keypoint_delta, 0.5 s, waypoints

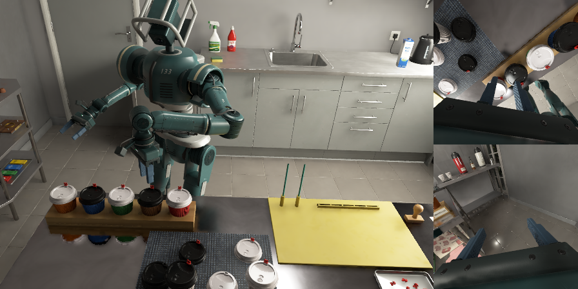R -687 814 1409, -55 37 -75, -81 0 59, 89. L -210 662 885, 0 100 0, -60 0 80, 35. Base. Camera 898, 1 52 85, 100 -3 0

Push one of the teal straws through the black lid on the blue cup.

R500500500 L500500500 B483523670
